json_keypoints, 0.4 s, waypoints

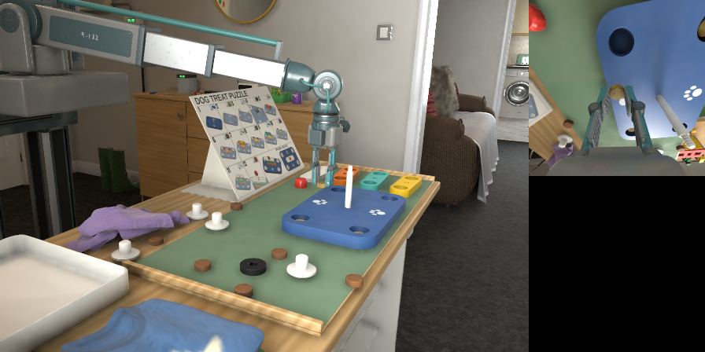R 772 197 80, 0 -1 -100, 98 -17 0, 25. Camera 1121 -847 389, -42 87 -27, 90 44 1
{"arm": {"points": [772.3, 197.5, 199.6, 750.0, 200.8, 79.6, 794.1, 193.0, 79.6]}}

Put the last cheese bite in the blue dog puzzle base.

{"arm": {"points": [795.6, 265.8, 192.7, 774.5, 269.7, 72.7, 816.8, 262.0, 72.7]}}
